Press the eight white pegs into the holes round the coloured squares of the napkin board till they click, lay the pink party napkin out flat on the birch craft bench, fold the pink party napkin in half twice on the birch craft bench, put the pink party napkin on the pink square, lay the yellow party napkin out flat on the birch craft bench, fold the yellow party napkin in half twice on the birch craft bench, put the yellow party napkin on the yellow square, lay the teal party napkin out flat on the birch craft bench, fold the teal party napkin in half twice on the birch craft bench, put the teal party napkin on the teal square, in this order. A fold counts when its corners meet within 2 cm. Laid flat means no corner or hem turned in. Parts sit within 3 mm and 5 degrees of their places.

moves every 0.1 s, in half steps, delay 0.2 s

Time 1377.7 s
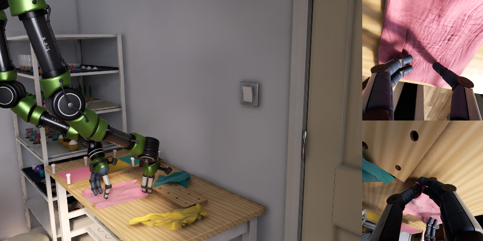C512 R464643590484596521479518404000t500496645i512500645m488502647e410542522 L417646590500600500569500427040t500529646i512472647m488472646e331544600

L500504500
L498506500
L498498500
hold
hold
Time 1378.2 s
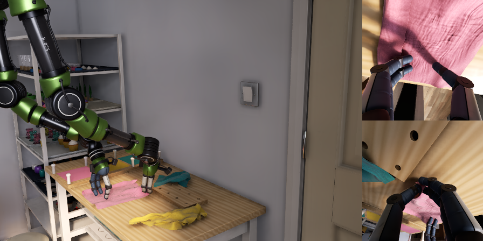C512 R463643590485596521479518404000t500496645i512500645m488502647e410542522 L417646590501600500569500427040t500529646i512472646m488472646e332544600

hold
hold
hold
L498500500
hold
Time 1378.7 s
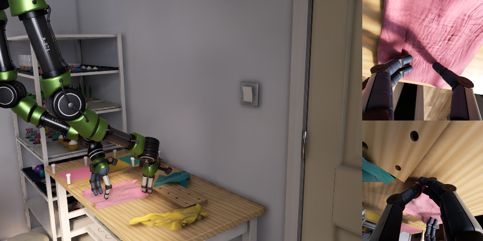C512 R464643590484596521479518404000t500496645i512500645m488502647e410542522 L417646590500600500569500427040t500529646i512472647m488472646e331544600

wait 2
Lt500495500i500504500m500504500
Li500505500
L498502500t500495500i500505500m500504500
L498504500t500495500i500505500m500504500
Lt500495500i500505500m500504500
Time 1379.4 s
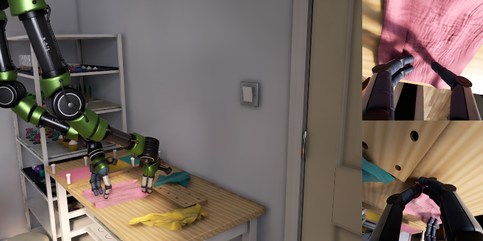C512 R464643590484596521479518404000t500496645i512500645m488502647e410542522 L417646590500600500569500427033t500525646i512475647m488475646e331544600

Lt500495500i500505500m500504500
Lt500495500i500505500m500504500
Lt500495500i500505500m500504500
Lt500495500i500505500m500504500
